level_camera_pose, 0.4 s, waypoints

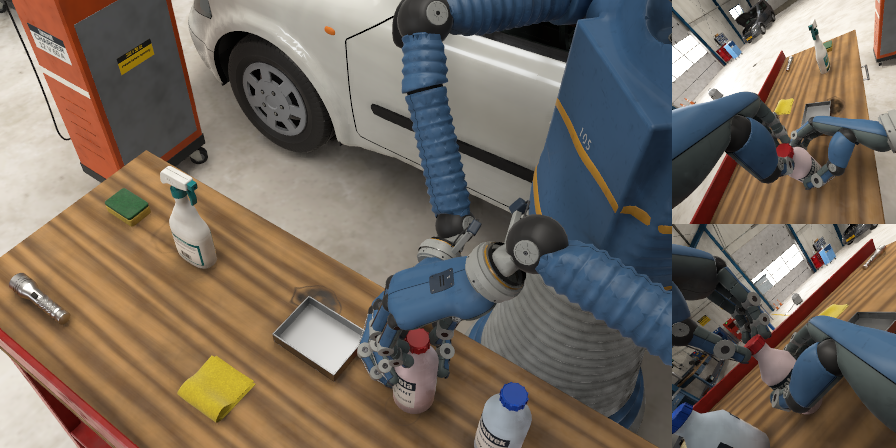R 114 1109 625, 14 34 -93, -99 0 -16, 69, tips 27 29 198, 37 122 200, 7 126 199, -22 121 194. L 113 997 627, 0 100 0, 100 0 -4, 31, tips 26 -47 197, 37 -104 200, 7 -104 199, -22 -98 194. Camera 1213, -2 75 66, 100 3 0
R529777406514534407401500484069t500500500i500500500m500500500r500500500 L528749407500600500600500496031t500500500i500500500m500500500r500500500

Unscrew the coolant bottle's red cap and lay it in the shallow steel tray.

R528777406515534407401500484054t503540491i499474495m500487498r500493499 L528749407500600500599500510017t505463487i499524492m501512496
